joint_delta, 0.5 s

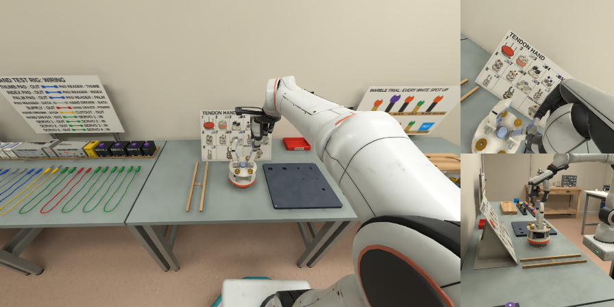R joints -3 -8 104 -14 54 -13, 598 57 224, 1 2 -100, 100 4 1, 16, tips 22 41 176, 22 93 178, 9 62 101, -14 57 92, -31 56 81. Torso joints 358. Base. Camera 27 158 620, 78 1 -62, 1 -100 0

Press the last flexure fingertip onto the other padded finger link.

R514501445491566463506t500493500i500506500m500500503r500500502l501499503 B500500500
